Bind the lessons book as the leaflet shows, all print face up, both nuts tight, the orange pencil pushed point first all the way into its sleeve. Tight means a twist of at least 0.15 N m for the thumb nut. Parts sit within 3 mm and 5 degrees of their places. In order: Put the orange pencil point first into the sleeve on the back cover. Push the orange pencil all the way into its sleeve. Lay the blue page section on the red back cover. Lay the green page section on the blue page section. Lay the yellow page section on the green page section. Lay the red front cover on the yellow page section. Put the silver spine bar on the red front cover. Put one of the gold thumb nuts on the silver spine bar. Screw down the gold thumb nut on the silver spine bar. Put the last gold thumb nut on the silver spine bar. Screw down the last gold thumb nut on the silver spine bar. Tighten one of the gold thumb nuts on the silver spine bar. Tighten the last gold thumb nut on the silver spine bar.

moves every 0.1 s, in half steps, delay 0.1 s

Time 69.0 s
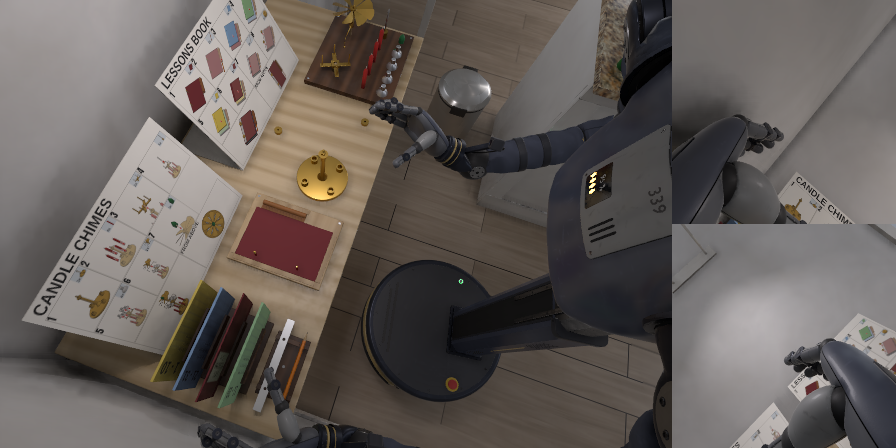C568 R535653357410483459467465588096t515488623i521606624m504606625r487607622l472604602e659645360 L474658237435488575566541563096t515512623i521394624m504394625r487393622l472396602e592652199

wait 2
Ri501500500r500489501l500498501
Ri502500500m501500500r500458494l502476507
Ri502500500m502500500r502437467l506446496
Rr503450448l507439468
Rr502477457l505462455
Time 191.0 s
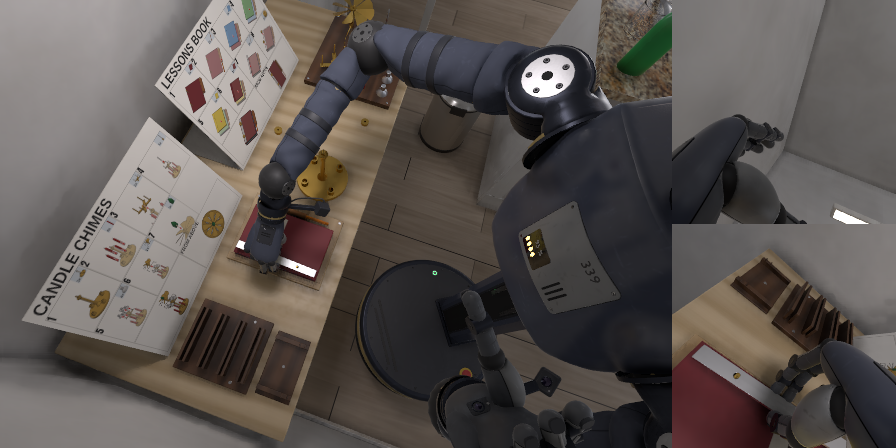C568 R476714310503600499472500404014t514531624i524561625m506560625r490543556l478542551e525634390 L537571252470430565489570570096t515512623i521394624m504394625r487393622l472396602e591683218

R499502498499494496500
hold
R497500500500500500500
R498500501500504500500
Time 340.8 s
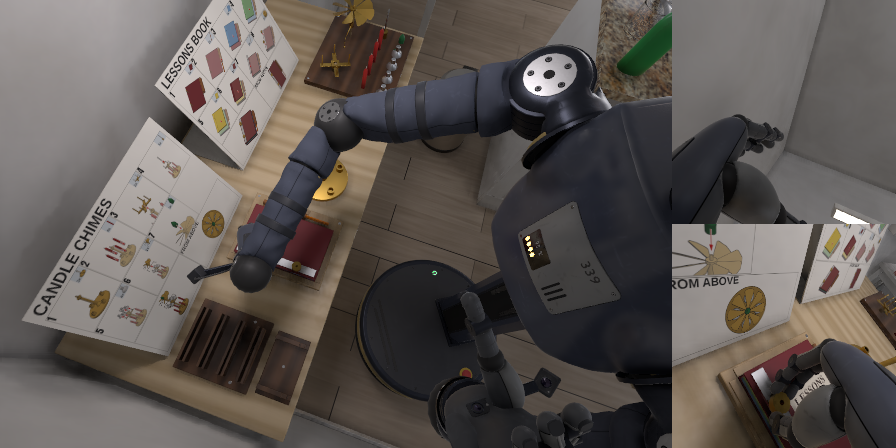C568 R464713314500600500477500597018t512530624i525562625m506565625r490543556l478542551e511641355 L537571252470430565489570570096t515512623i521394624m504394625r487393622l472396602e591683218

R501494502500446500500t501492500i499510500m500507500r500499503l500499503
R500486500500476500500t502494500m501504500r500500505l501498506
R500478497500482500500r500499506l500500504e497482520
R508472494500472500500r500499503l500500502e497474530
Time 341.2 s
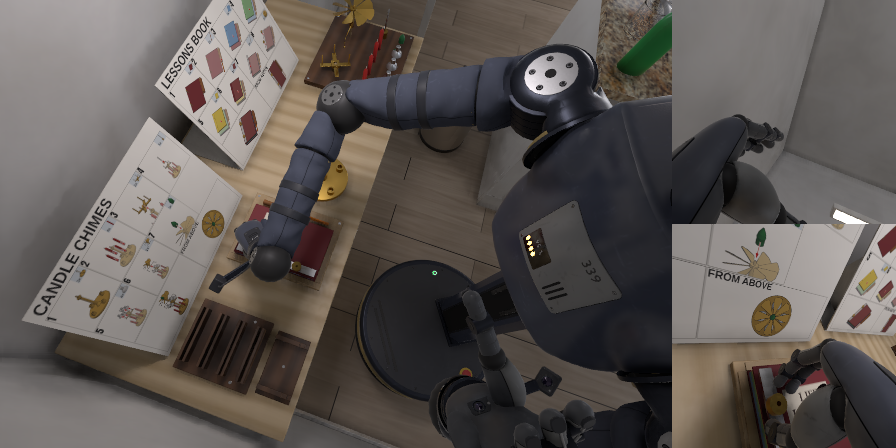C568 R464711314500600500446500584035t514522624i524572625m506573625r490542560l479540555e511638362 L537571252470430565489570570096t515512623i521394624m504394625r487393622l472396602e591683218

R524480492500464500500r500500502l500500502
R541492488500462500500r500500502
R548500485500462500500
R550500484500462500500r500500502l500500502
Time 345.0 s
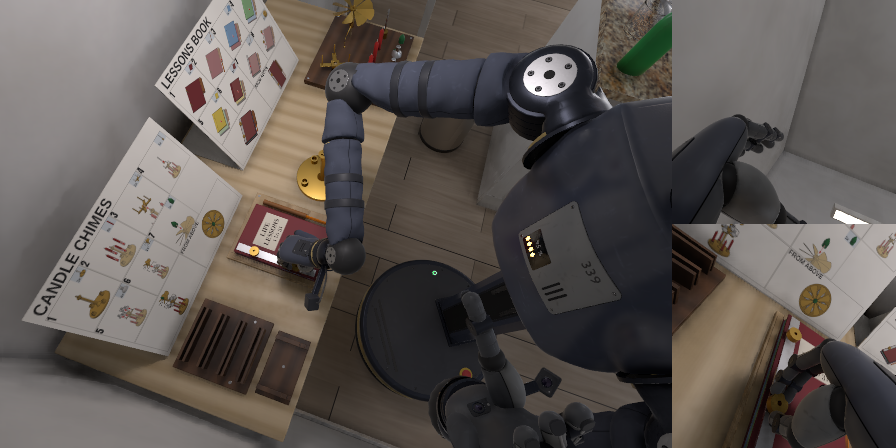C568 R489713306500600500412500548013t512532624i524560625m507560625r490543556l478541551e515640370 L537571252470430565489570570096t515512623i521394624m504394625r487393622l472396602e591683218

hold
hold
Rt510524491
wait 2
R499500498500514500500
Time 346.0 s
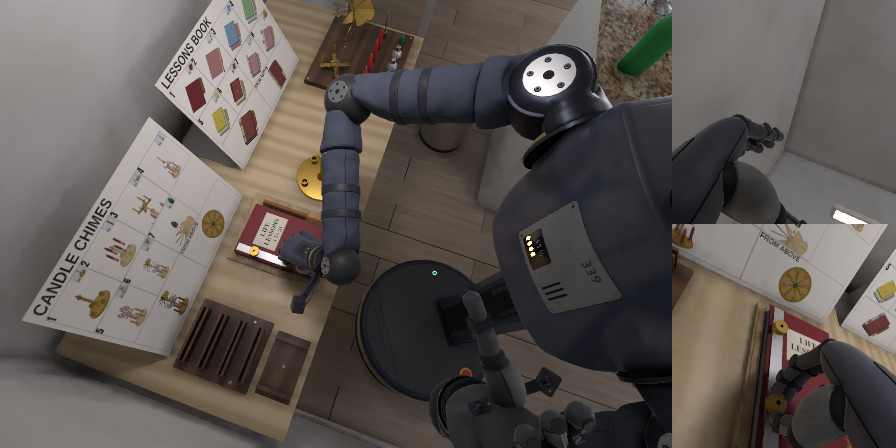C568 R490713306500600500422500562012t512532623i524560624m507559625r490543556l478541551e515642367 L537571252470430565489570570096t515512623i521394624m504394625r487393622l472396602e591683218

Rt512524491m498488494
hold
hold
R496498495500514500500t512524491i497487496m501493497
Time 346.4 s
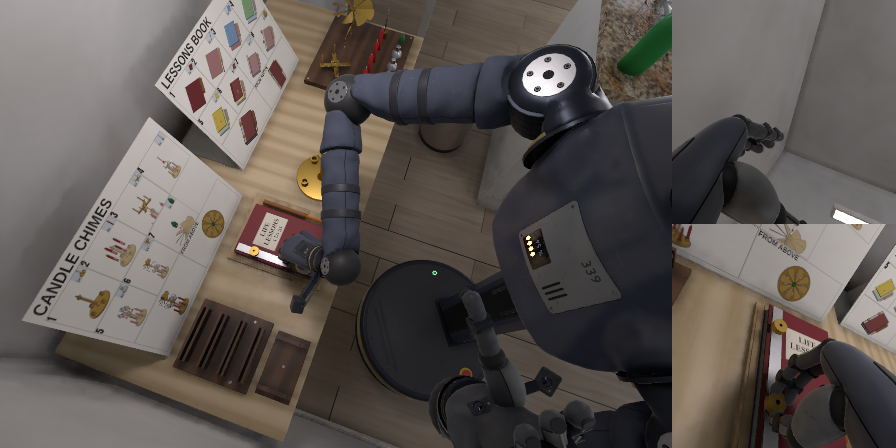C568 R490713306500600500422500563010t513533623i524561625m505556624r490543556l478541551e515642367 L537571252470430565489570570096t515512623i521394624m504394625r487393622l472396602e591683218

R496498495500526500500
R496498495500520500500
hold
hold
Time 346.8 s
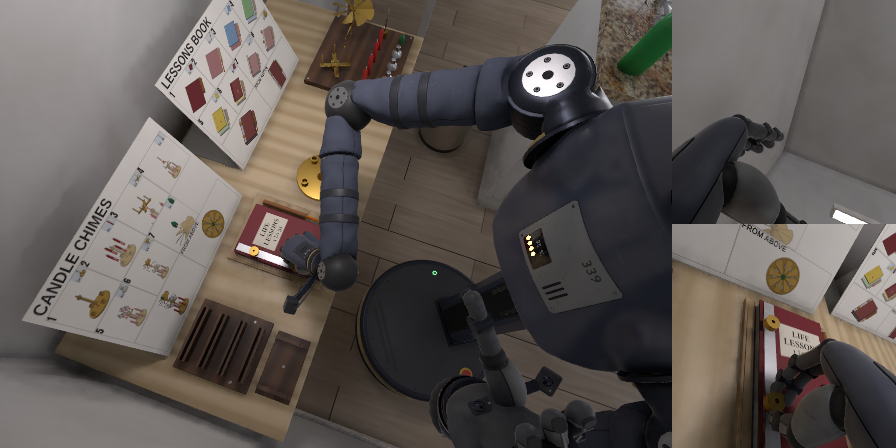C568 R490713306500600500430500571010t513533623i524562625m506556624r490543556l478541551e515644365 L537571252470430565489570570096t515512623i521394624m504394625r487393622l472396602e591683218

hold
Rt513523491i497485495
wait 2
R494498495498516501500
R494498495498526501500t513522491i497486494m499494497
R494498495500520500500
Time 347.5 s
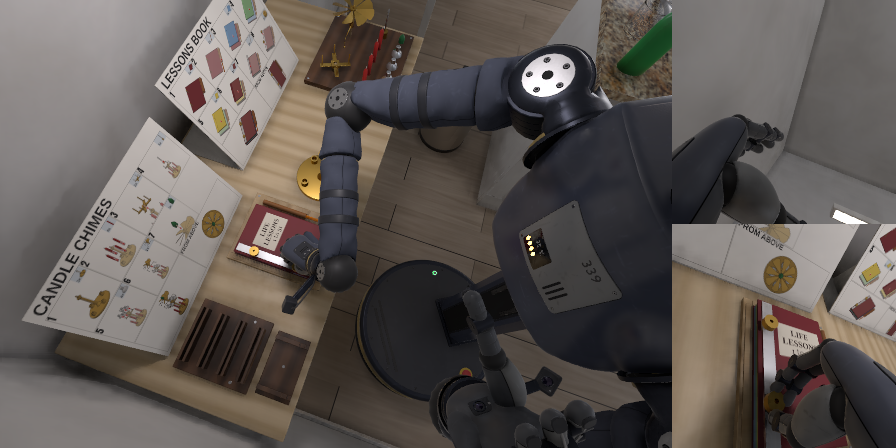C568 R490713306500600500435500576011t513533623i524561625m506556624r490543556l478541551e515645363 L537571252470430565489570570096t515512623i521394624m504394625r487393622l472396602e591683218

Rt514521492m499495497
R495498496t515522491m500494497
R495498496498502501500t516523490i496485494
hold
hold
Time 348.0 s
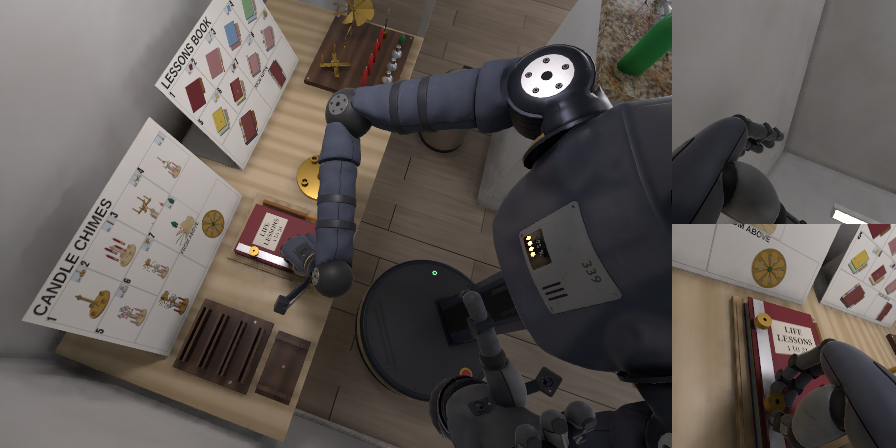C568 R490713306500600500439500579011t512533623i524561625m506556624r490543556l478541551e515646362 L537571252470430565489570570096t515512623i521394624m504394625r487393622l472396602e591683218

R499500498500500500500
hold
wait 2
R500500500500500500500
hold
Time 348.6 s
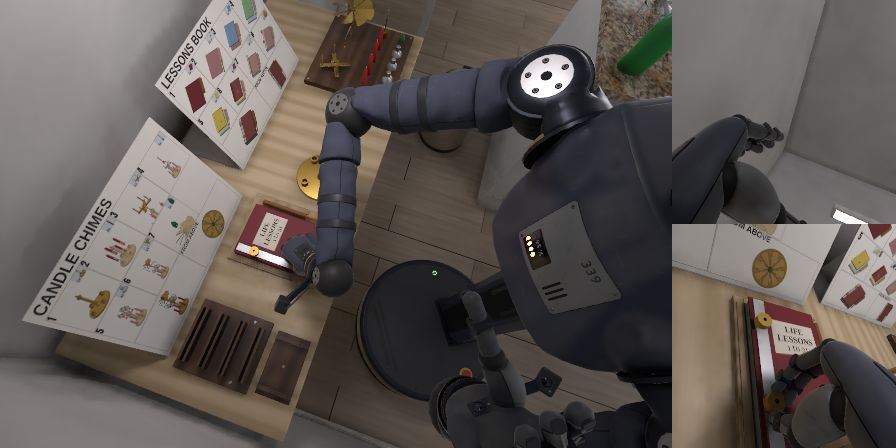C568 R490713306500600500438500579010t513533623i524562625m506556624r490543556l478541551e515646363 L537571252470430565489570570096t515512623i521394624m504394625r487393622l472396602e591683218

hold
Rt514523491i498483494m500497499
Rm500501501
hold
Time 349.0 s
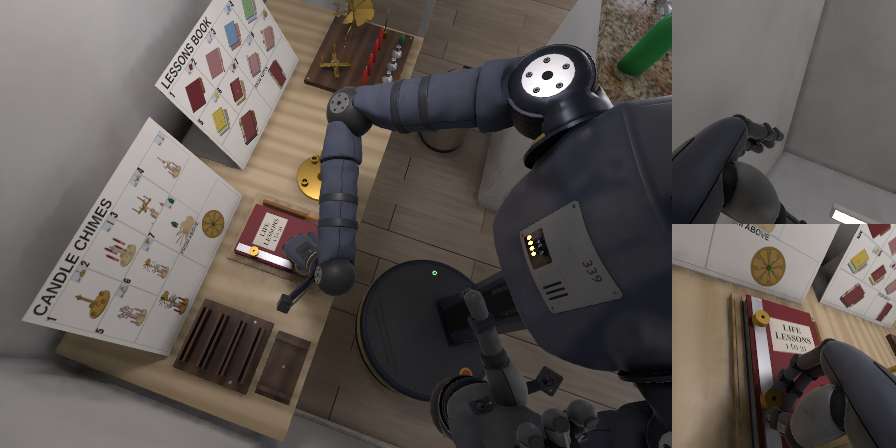C568 R491713307501600501439500579008t517534623i523563625m506552623r490543556l478541551e516646363 L538571252470430565489570570096t515512623i521394624m504394625r487393622l472396602e591683218

Rt509519493i498484495m500497498
R491498494498502501500t504509498i499493498m500498499
R489498491t500499500i499500500m500500499
R489498491498502501500t501499500i500502500m500503501
R491498491498502501500t502498500i500503500m500505501
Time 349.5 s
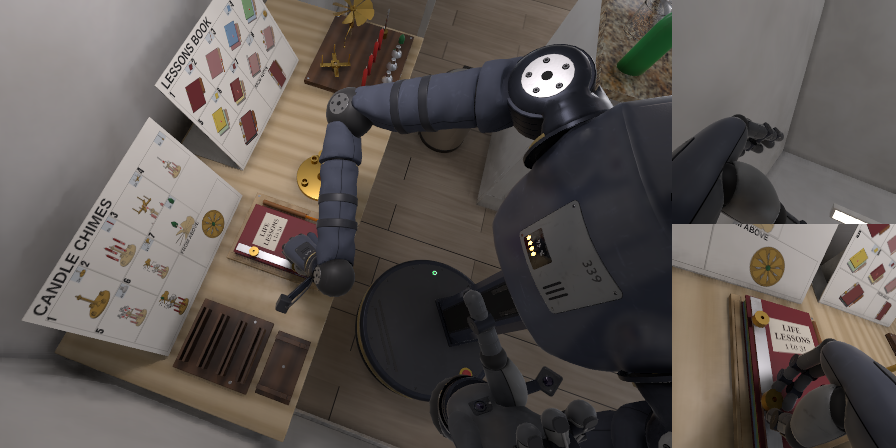C568 R491713306501600500439500580009t515533624i523564626m506551621r490543556l478542551e516646362 L537571252470430565489570570096t515512623i521394624m504394625r487393622l472396602e591683218

R493494493t502496500i500504500m500506502
R492490496t501490500i500510500m501518503r500499502l500498502
R490480497t499490500m501522503r500498506l500498505
R492468496t498499501i501499500m501517503r500499504
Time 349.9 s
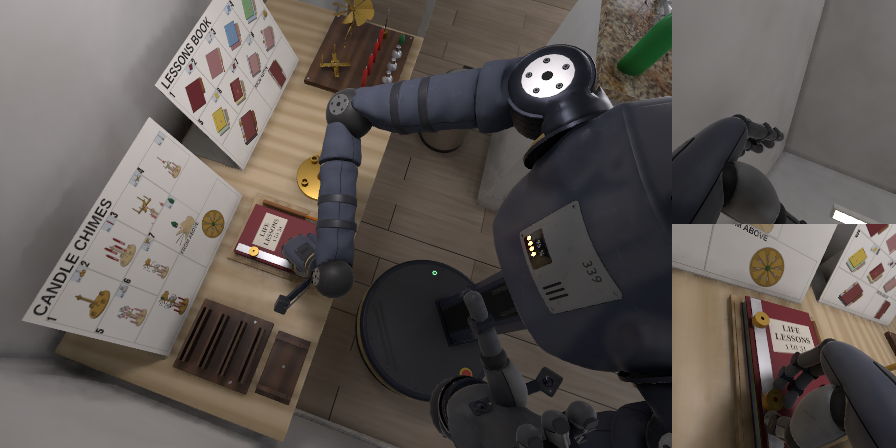C568 R490711306500600500440500580026t517525624i523572626m506562624r490542557l478540552e515645362 L537571252470430565489570570096t515512623i521394624m504394625r487393622l472396602e591683218

R504466505502490503500t499495501i501503500m500510501r500497504
R513468515505476506500t499491500i500507499m500508500r500498504l500500502
R518472522504468509500i500509500
R518474522504466509500i500505500l501500502
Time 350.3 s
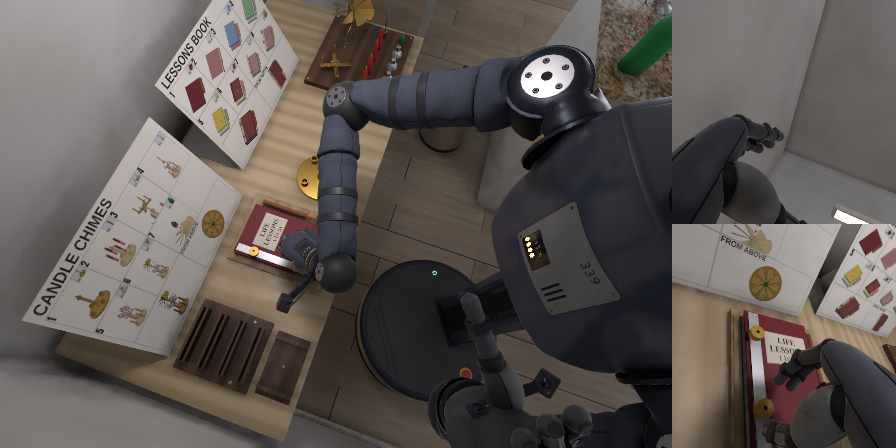C568 R491704307497600502431497573045t515517624i524578625m506578625r490539563l478539556e515641368 L537571252470430565489570570096t515512623i521394624m504394625r487393622l472396602e591683218

R518476519506466508500r500500502e500472534
R518476519506468508500r500501501l501500502e500470534
R517474517504468509500r500501501l500500502e504472536
R518472519504466509500r500501501e507470540
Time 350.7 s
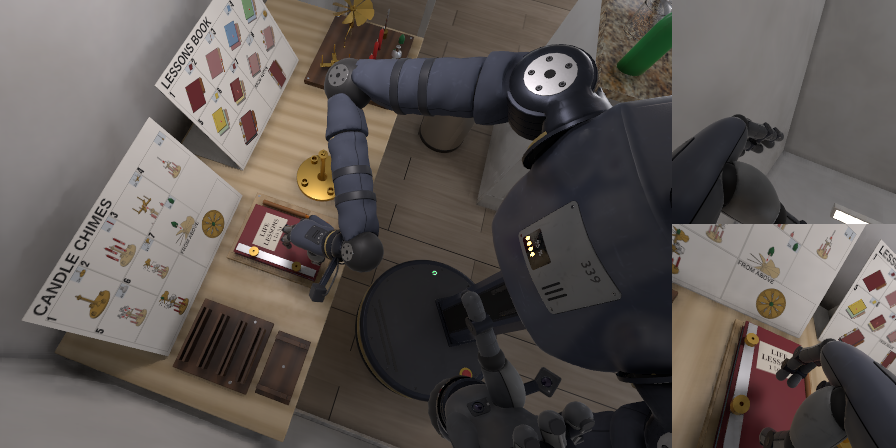C568 R494699312489599504416489553052t515514624i524580626m506581625r490540565l479539558e515635375 L537571252470430565489570570096t515512623i521394624m504394625r487393622l472396602e591683218

R517472520504466509500
R515476521504468509500
R514476519506468508500
R514476519506468508500
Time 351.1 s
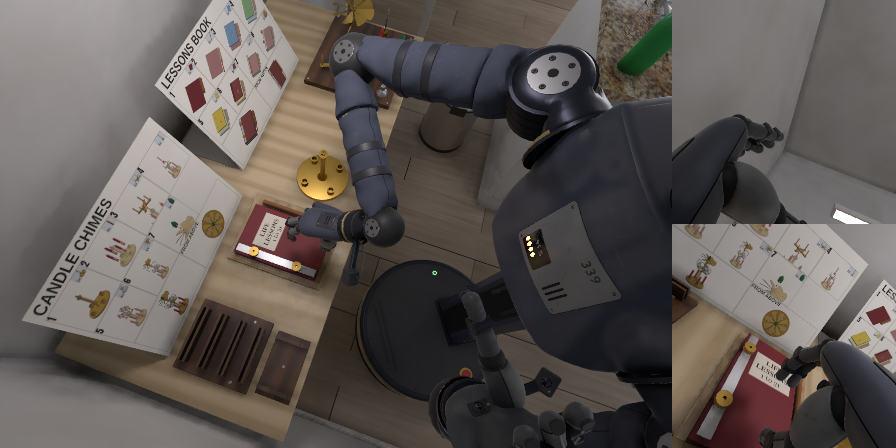C568 R498693316482598503407481531052t515513624i524580626m506581625r490540566l478539559e518629384 L537571252470430565489570570096t515512623i521394624m504394625r487393622l472396602e591683218

R514476519504468509500
R515478521504470509500
R512484516502480506500e519476530
R505494506501492502500
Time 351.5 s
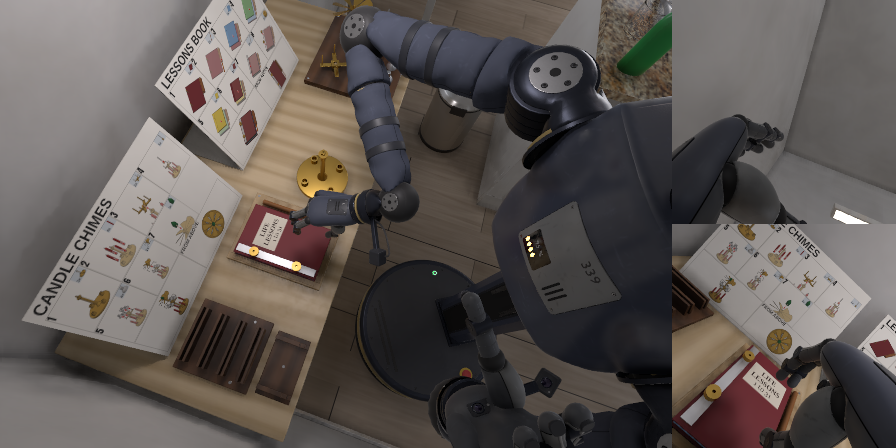C568 R500688320475597502404475508052t515513624i524580626m506581625r490540566l478539559e523624393 L537571252470430565489570570096t515512623i521394624m504394625r487393622l472396602e591683218

R500500500500498500500
hold
R500500500
hold
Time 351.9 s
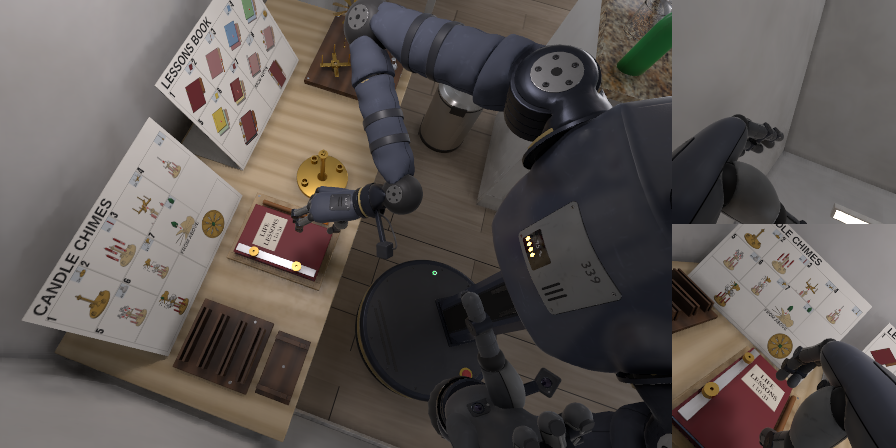C568 R500688320474597502404474506052t515513624i524580626m506581625r490540566l478539559e523623394 L537571252470430565489570570096t515512623i521394624m504394625r487393622l472396602e591683218

hold
hold
hold
hold
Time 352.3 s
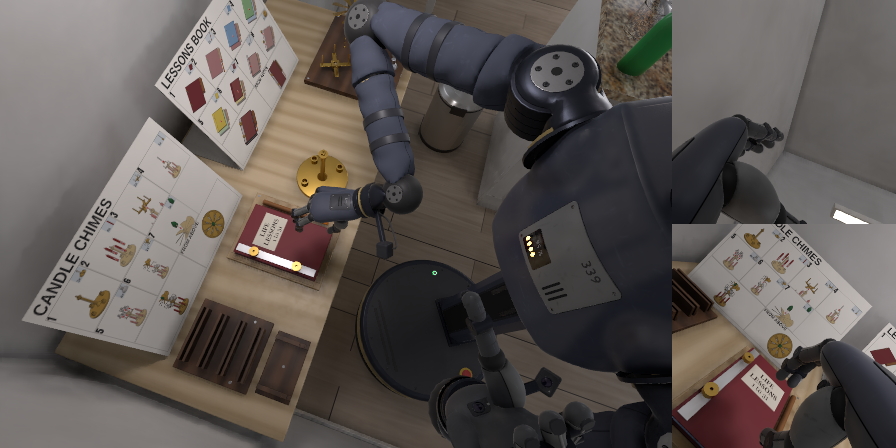C568 R500688320474597501404474506052t515513624i524580626m506581625r490540566l478539559e523623394 L537571252470430565489570570096t515512623i521394624m504394625r487393622l472396602e591683218

hold
hold
hold
hold
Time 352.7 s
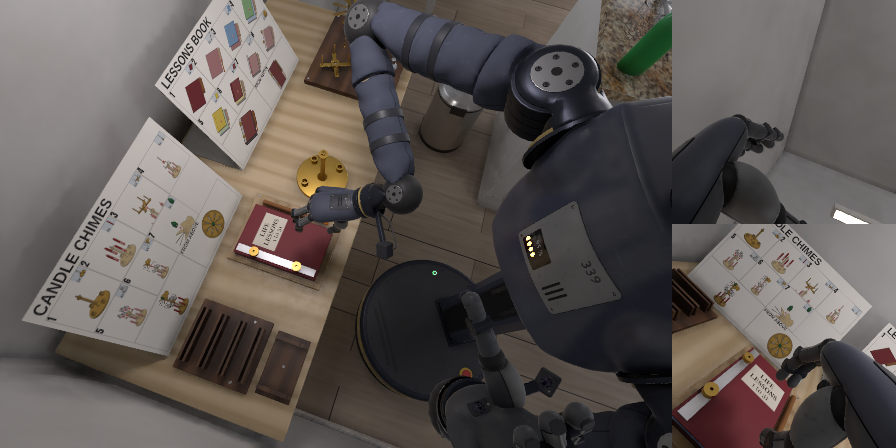C568 R500688320474597501404474506052t515513624i524580626m506581625r490540566l478539559e523623394 L537571252470430565489570570096t515512623i521394624m504394625r487393622l472396602e591683218

hold
hold
hold
hold
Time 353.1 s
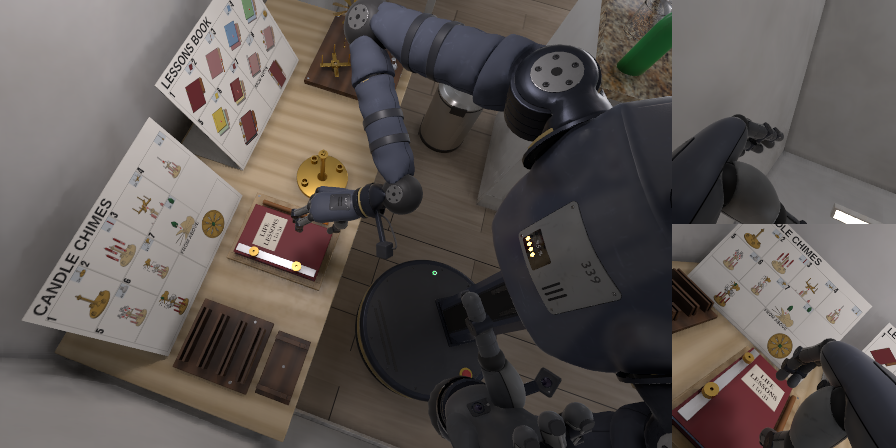C568 R500688320474597501404474506052t515513624i524580626m506581625r490540566l478539559e523623394 L537571252470430565489570570096t515512623i521394624m504394625r487393622l472396602e591683218

done
